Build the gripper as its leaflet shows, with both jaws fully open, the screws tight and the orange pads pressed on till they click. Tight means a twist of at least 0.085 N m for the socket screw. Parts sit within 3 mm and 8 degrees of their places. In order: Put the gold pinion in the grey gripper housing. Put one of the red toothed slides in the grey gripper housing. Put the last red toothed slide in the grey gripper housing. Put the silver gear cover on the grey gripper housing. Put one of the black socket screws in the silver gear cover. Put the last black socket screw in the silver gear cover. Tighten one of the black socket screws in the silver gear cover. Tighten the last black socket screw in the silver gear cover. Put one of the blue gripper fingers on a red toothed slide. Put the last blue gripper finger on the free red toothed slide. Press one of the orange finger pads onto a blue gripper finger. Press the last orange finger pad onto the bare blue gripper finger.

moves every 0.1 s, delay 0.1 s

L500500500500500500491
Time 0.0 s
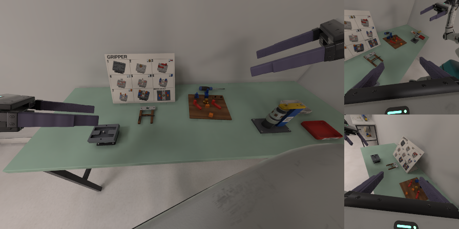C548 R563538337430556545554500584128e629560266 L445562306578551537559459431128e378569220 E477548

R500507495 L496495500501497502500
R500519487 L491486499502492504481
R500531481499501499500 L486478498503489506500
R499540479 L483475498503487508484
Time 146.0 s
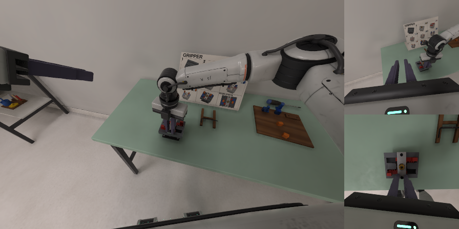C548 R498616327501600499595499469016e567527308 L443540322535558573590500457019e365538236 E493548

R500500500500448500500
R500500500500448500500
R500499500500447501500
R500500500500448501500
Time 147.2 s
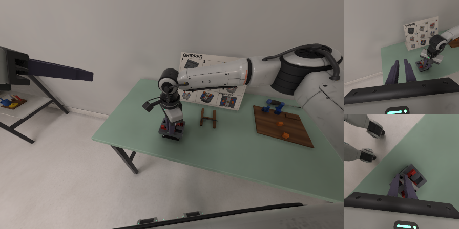C548 R498616327500600500451500587016e569531308 L443540322535558573590500457019e365538236 E493548

R500500500500447500500
R500500500500447500500e500500500
R500500500500448500500
R500500500500448500500
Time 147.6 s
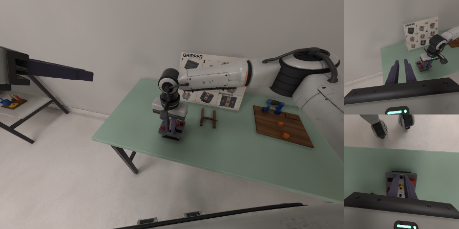C548 R498616327499600500403499525016e570532308 L443541322535558573590500457019e365539236 E493548

R500501500500448500500
R500500500500448500500
R500500500500448500500
R500500500501452500500
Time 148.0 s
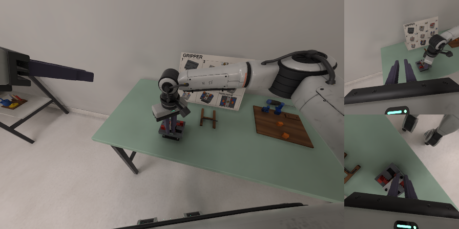C548 R498616327499600499415499448016e570534308 L443541322535558573590500457019e365539236 E493548

R500500500501470500500
hold
hold
R500500500500500500491
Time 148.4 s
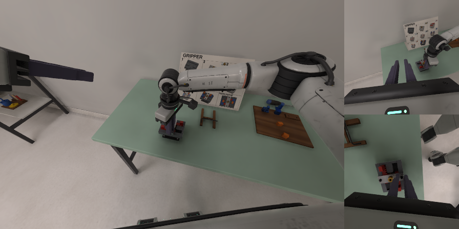C548 R498616327499600500447500415016e570534308 L443541322535558573590500457019e365539236 E493548

hold
hold
hold
R500500500500504500500
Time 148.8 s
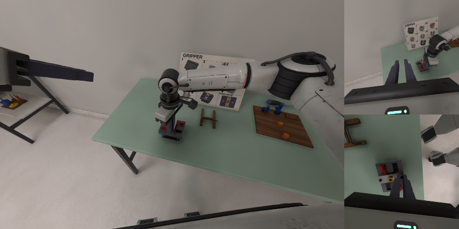C548 R498616327499600500447499415009e570534308 L443541322535558573590500457019e365539236 E493548

R500500500500522500497e499497500
R500500500500542500500
R500500500500551500500
R500500500500552500500
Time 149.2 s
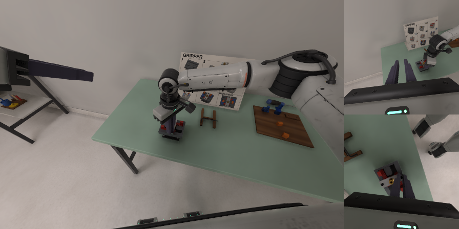C548 R498616327500600500422500437009e570533308 L443541322535558573590500457019e365539236 E493548

R500500500500552500500e498495500
R500500500500552500500
R499500500500552500500
R499500500500552501500
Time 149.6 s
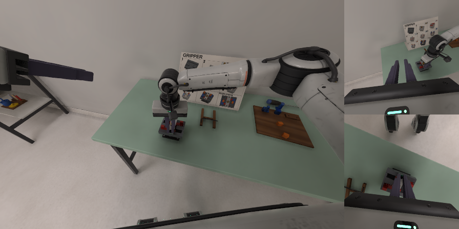C548 R498616327500600500401500512009e569532308 L443540322535558573590500457019e365539236 E493548

R499500500500552501500
R499500500500552501500
R499500500500552500500e497495500
R499500500500552500500
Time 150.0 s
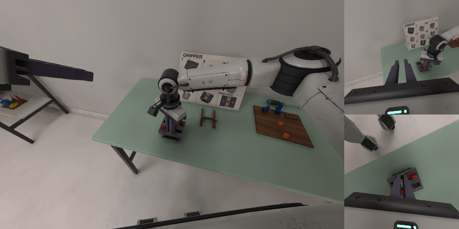C548 R498616327500600501439500579009e569531308 L443540322535558573590500457019e365539236 E493548

R499500500500552501500
R499500501500552501500
R499500501500553500500
R499500501501553500500
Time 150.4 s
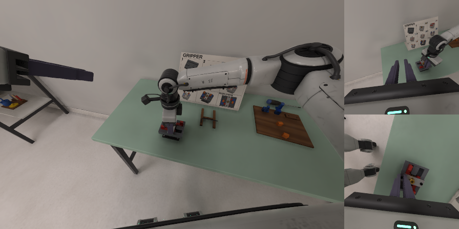C548 R498616327500600500514500599009e568530308 L443540322535558573590500457019e365539236 E493548

R499500501501552501500e498495500
R499499501500552501500
R499499501500552500500
R499499501501552500500
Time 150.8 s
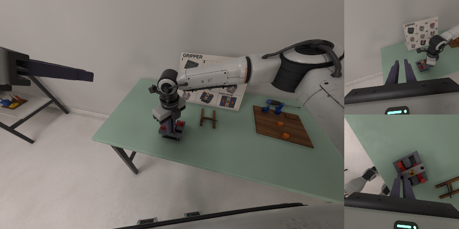C548 R498616327500600500581500558009e568529308 L443541322535558573590500457019e365539236 E493548

R499499501501552500500
R499499501500552501500
R500499501500552500500e499493499
R500499501500553500500
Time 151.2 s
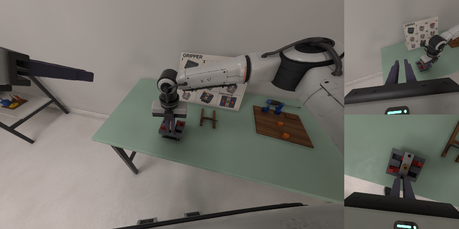C548 R498616327501600499598499483009e567528308 L443541322535558573590500457019e365539236 E493548

R500499501501553500500
R500499501501552500500
R500499501500552500500
R500499501500549500500
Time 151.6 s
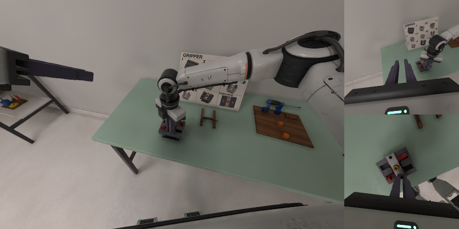C548 R498616327500600500556500417009e567525308 L443541322535558573590500457019e365539236 E493548

R500499501500530500500
R500499500500510500500
hold
hold
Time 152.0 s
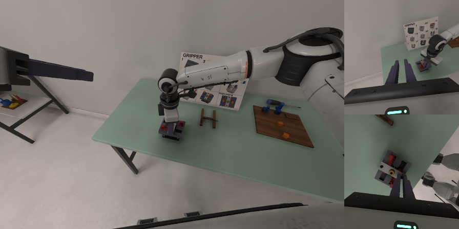C548 R498616327500600499512499401008e567524308 L443541322535558573590500457019e365539236 E493548

hold
hold
hold
R500498500
hold
hold
R500498500500500500508
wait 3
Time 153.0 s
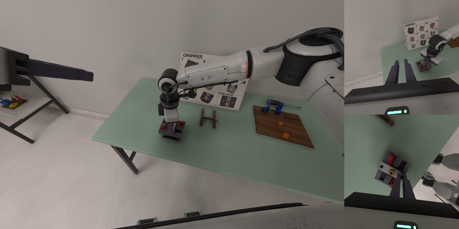C548 R498616327500600499512499401014e567524308 L443541322535558573590500457019e365539236 E493548

R500501500500488500500
R500501500500467500500
R500500500500453500500
R500500500500448500500e501501500
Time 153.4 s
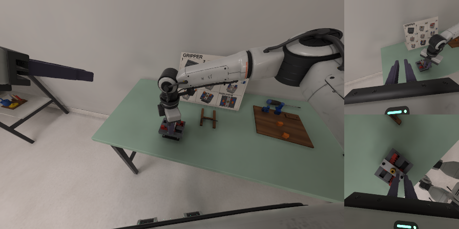C548 R498616327500600499535499406016e567525308 L443541322535558573590500457019e365539236 E493548

R500500500500447500500
R500500500501448500500
R500501500501448500500
R500500500500448500500
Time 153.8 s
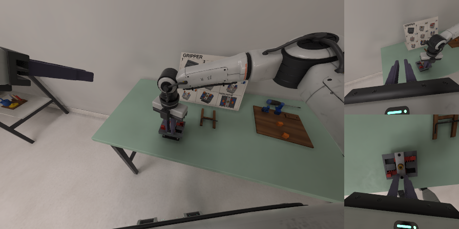C548 R498616327500600500591500460016e567526308 L443541322535558573590500457019e365539236 E493548

R500500500500448500500
R500500500500448500500
R500500500500448500500
R500500500500448500500
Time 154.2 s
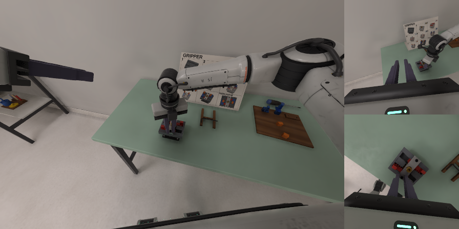C548 R498616327500600500593500537016e568528308 L443541322535558573590500457019e365539236 E493548

R500500500500448500500
R500500500500448500500e500500500
R500500500500448500500
R500500500500447500500
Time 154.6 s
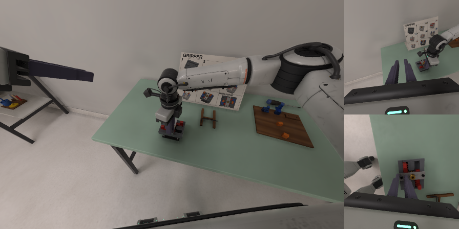C548 R498616327500600500538500592016e568529308 L443541322535558573590500457019e365539236 E493548

R500500500500447500500
R500500500500448500500
R500500500500448500500
R500500500500448500500
